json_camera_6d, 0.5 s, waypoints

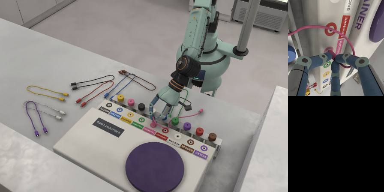R 45 93 1150, -51 82 26, -65 -16 -75, 8, tips 0 -18 146, 8 3 143, -8 3 144. Base. Camera 1027, 1 -71 -70
{"arm": {"position": [0.045, 0.093, 1.150], "rotation": [0.572, 0.543, -0.615, -0.645, -0.165, -0.746], "gripper": 0.008, "thumb": [0.000, -0.018, 0.146], "index": [0.008, 0.003, 0.143], "middle": [-0.008, 0.003, 0.144]}, "base": [0.000, 0.000, 0.000]}

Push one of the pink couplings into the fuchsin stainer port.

{"arm": {"position": [0.045, 0.099, 1.156], "rotation": [0.572, 0.542, -0.615, -0.647, -0.163, -0.745], "gripper": 0.000, "thumb": [0.000, -0.019, 0.146], "index": [-0.001, 0.001, 0.139], "middle": [0.001, 0.001, 0.139]}, "base": [0.000, 0.000, 0.000]}
